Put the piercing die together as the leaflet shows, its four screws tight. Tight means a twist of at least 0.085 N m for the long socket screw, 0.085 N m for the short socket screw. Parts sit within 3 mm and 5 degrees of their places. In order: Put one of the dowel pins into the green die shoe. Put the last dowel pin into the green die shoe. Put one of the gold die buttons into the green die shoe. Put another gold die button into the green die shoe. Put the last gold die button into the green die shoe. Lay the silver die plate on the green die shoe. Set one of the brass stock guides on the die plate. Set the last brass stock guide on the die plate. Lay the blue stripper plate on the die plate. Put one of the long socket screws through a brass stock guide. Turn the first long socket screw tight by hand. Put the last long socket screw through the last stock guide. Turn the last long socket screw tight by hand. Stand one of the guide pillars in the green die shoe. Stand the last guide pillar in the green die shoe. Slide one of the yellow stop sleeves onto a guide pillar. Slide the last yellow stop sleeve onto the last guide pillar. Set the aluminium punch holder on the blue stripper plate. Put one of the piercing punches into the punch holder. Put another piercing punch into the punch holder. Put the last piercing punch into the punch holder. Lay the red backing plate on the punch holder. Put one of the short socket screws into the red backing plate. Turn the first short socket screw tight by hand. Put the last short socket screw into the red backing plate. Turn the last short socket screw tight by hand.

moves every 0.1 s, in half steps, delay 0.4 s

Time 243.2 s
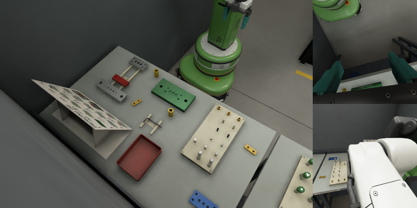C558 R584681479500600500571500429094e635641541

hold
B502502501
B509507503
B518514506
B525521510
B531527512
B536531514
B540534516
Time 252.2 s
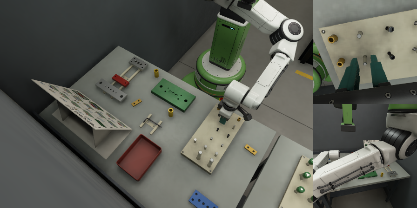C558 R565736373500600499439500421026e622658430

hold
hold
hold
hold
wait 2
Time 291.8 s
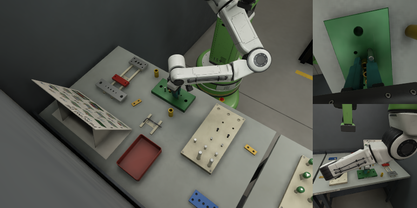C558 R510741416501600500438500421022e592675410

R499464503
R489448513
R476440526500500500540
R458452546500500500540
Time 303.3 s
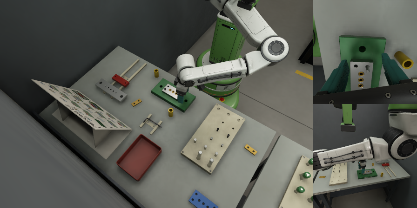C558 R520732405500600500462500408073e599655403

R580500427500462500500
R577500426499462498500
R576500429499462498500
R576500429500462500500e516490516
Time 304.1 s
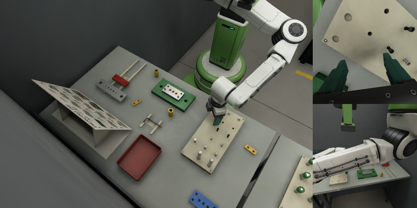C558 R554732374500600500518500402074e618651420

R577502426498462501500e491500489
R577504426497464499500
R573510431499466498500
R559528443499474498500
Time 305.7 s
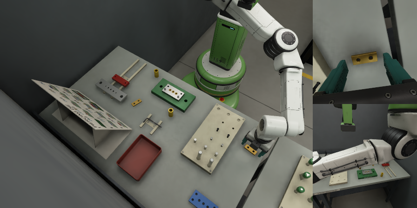C558 R592743339500600500570500429074e610657414

R500510500e499500498
R501502502500500500500
R500498500
R500498500500500500468
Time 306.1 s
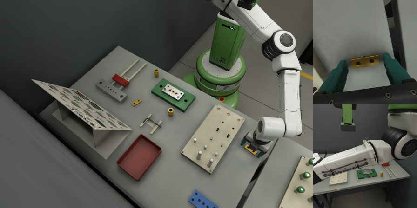C558 R591747339500600500570500429074e609659414

hold
hold
hold
hold
hold
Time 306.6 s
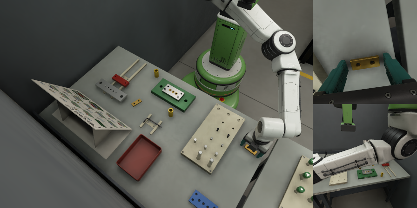C558 R592747339500600500570500429074e609659414

hold
hold
R500496500
R500478500500506500500
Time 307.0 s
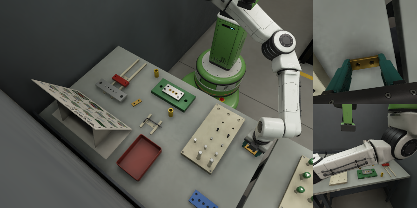C558 R592747339500600500571500429056e609659414

R498456504500512500500
R490430511500522500500
R477418521500532500500
R460426538501536502500e534456517
R442448556503536501500e529464517
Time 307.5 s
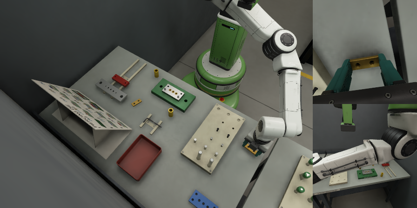C558 R592744339500600500568500427056e610658414

R431474567502538499500e523480519
R425492573500540500500e516494519
R420500576501540502500e511498514
R420500576501538502500
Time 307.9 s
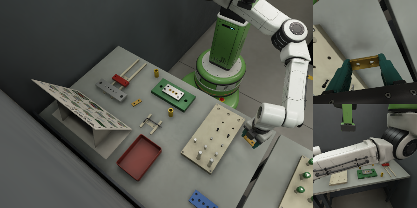C558 R585729345500600499550500413056e617649417

R420500576503538501500
R420500576502540499500
R420500576500540500500e489500486
R421500575500538500500e486498480
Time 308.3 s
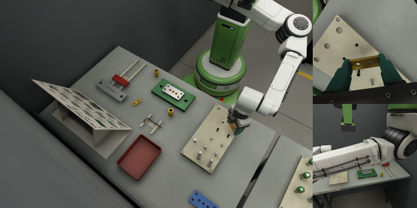C558 R569727360500600499523499403056e621647421

R423498574501538502500e478502476
R421498575501540502500e470506469
R421500575502540499500
R421500575500538500500
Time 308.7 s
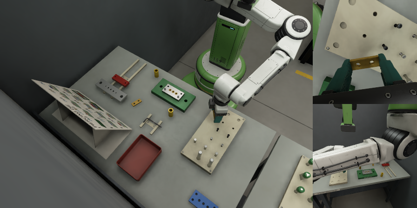C558 R550727379500600499491499400056e619647419

R421498575501538502500
R423498574500538500500
R427504569500534500500
R437510561500528500500
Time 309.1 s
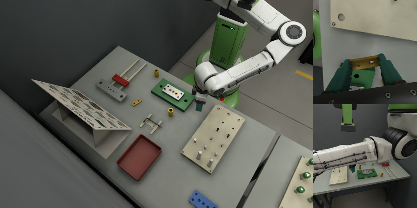C558 R535727393500600500465500406056e614648413

R457514542500516500500
R474516523
R489510509
hold
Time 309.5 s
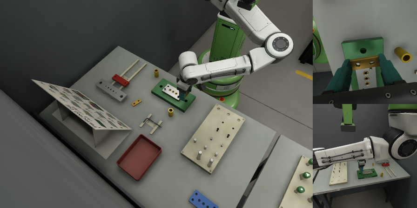C558 R519728408500600500442500419056e601652404

hold
R502500499
R502502499
R500506500502500499500
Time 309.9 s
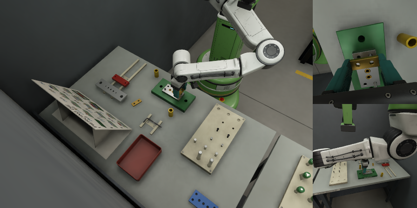C558 R514731412500600500438500421056e594656401

R501508502
R501510502
R500510500
R500510500
R500510500
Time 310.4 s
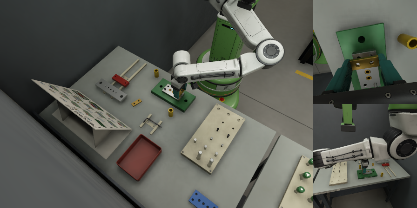C558 R514732412500600500438501421056e594657401

R500510500
R500510500
R500510500
R500510500
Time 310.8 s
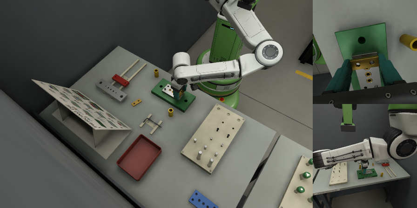C558 R514734412500600500438500421056e594658401

R500510500
hold
hold
R500500500
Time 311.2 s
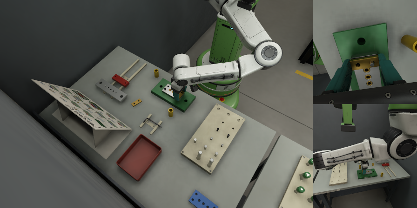C558 R514737412500600500438501421056e594659402

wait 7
R500500500500500500510
hold
hold
hold
hold
R498488501
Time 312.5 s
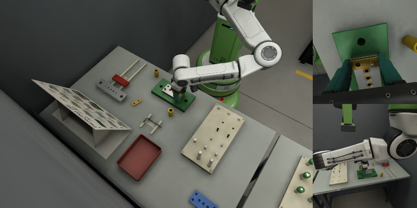C558 R514737412500600500438500421056e594659402

R498472501500502500500
R479464501500506500500
R452466498500508500508
R424478497500512500500
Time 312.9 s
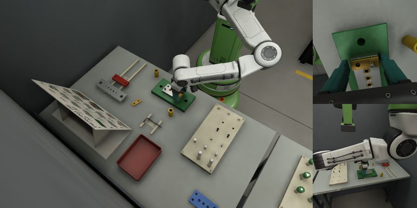C558 R514736412500600500438500421066e594659402

R405490497500514500500
R393496497500516500500
R390500496500516500500
R390500496498516501500
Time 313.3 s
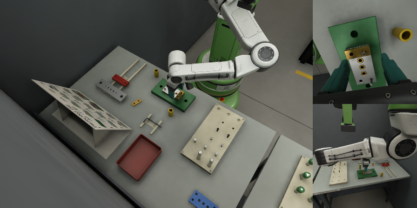C558 R507730412500600500435500424066e589657398

R390500496499516503500
R393506497501516502500
R396514497500514500500
R415532498498512501500e414508508
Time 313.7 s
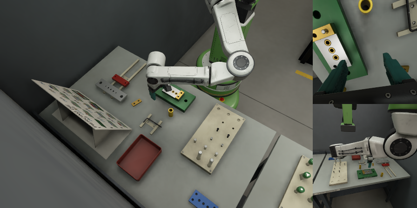C558 R484730411501600500426501432074e566660391

R440552497e440516513
R467554496
R487542498
R497524499
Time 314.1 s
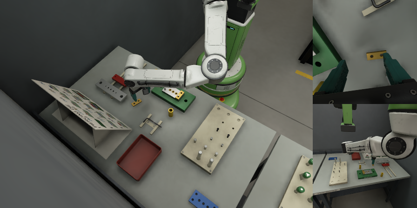C558 R462732410501600501419501441074e543661389

hold
hold
R502500499
hold
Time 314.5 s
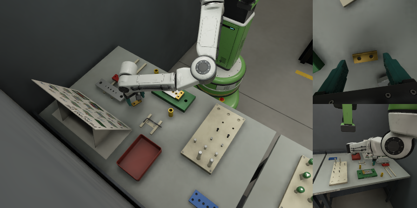C558 R455742410500600500418500442074e534665392

hold
R500510500
R502522499500502500500
R502524499
R500518500
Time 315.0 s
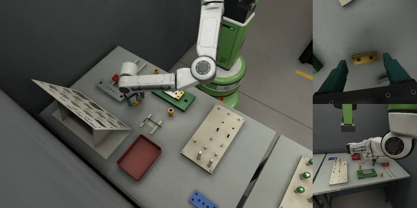C558 R455742410500600500418500442074e534666392

R500510500
R500504500
hold
R500500500500500500468
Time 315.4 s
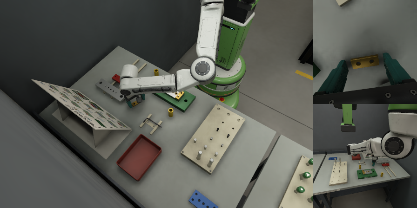C558 R456746410500600500418500443074e534667393

hold
hold
hold
hold
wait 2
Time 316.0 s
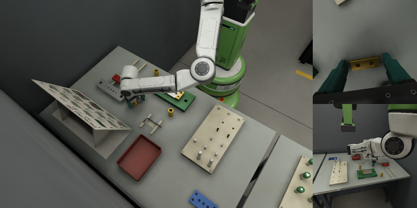C558 R455748410500600500418500443074e534668394

hold
R501496502
R501480502500498500500
R503462501500496500500
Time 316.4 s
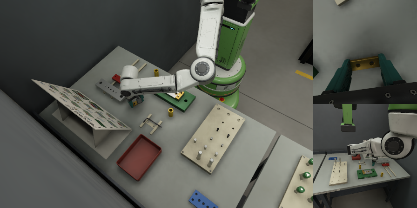C558 R455748410500600500418500443056e534668394

R508438502500492500500
R520422507500488500500e521464480
R543426516500486500500
R564442525500484500500
R582466532502484499500
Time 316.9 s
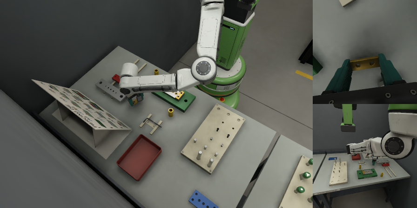C558 R456742410500600500419500441056e535667393

R596488536502484499500
R600498538502482499500
R599500536499482498500e586504511
R591504534499486498500e578500514
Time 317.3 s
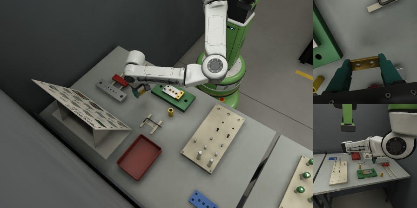C558 R469727415499600500427499432056e548661389

R579510530502490499500
R553514522502494499500
R529516513
R513512506
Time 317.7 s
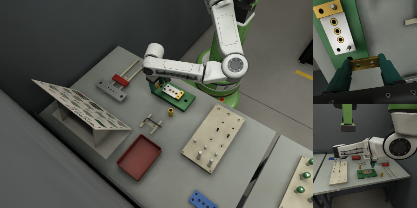C558 R487727422499600499435499424056e562662391

hold
hold
hold
hold
